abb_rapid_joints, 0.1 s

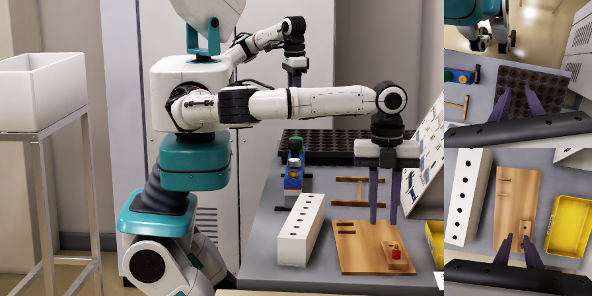R joints 117 64 -116 71 -78 92 -82, 487 -503 93, -1 2 -100, 100 -7 -1, 30. L joints 117 70 -88 124 -67 107 -108, 329 293 172, 1 0 -100, -24 97 0, 38. Torso joints 273. Base. Camera 252 -1898 615, -7 96 -25, 100 7 -3
T_ROB_R: MoveAbsJ [116.8,63.9,-116.5,71.1,-77.6,92.3,-81.6], vmax, fine, tool0;
T_ROB_R: g_MoveTo 29.8;
T_ROB_L: MoveAbsJ [116.7,69.6,-87.7,124.1,-66.5,106.8,-108.0], vmax, fine, tool0;
T_ROB_L: g_MoveTo 37.9;
Set_torso [273.4];
Set_base [0.0,0.0,0.0];

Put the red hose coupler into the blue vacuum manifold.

T_ROB_R: MoveAbsJ [113.3,60.5,-116.4,59.4,-77.3,90.9,-90.0], vmax, fine, tool0;
T_ROB_L: MoveAbsJ [116.8,69.6,-87.6,124.0,-66.4,107.0,-108.1], vmax, fine, tool0;
Set_torso [272.6];
Set_base [0.1,0.0,0.0];
